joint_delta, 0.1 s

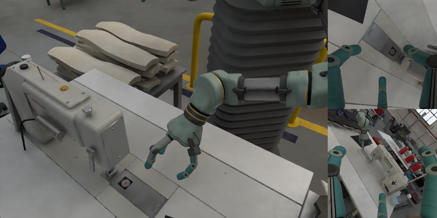R joints 30 46 -15 125 -91 66 -152, 427 -103 419, 21 97 -16, 96 -17 22, 142, tips 0 -82 147, 71 41 147, -71 41 147. L joints 24 73 -48 108 52 -66 -90, 477 491 113, 52 20 -83, 74 38 56, 91, tips 0 53 147, 46 -27 147, -46 -27 147. Torso joints 424. Camera 510 860 623, -8 -75 -65, -99 12 -2

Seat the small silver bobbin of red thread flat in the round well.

done
